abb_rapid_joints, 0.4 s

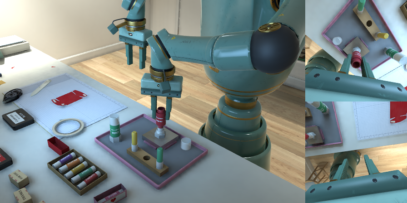R joints 101 29 -102 114 -122 95 -149, 419 -90 912, 1 1 -100, 42 -91 0, 48. L joints 88 37 -99 110 103 -93 159, 434 141 838, 0 0 -100, 82 -57 0, 29. Torso joints 292. Camera 765 790 1297, -37 -79 -50, -91 42 1
T_ROB_R: MoveAbsJ [100.9,29.4,-101.6,114.1,-121.9,94.9,-148.7], vmax, fine, tool0;
T_ROB_R: g_MoveTo 47.5;
T_ROB_L: MoveAbsJ [87.7,36.9,-99.5,110.5,103.4,-93.2,158.7], vmax, fine, tool0;
T_ROB_L: g_MoveTo 28.7;
Set_torso [292.1];

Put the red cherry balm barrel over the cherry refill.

T_ROB_L: MoveAbsJ [86.4,36.5,-99.7,109.6,101.7,-92.3,158.1], vmax, fine, tool0;
T_ROB_L: g_MoveTo 22.8;
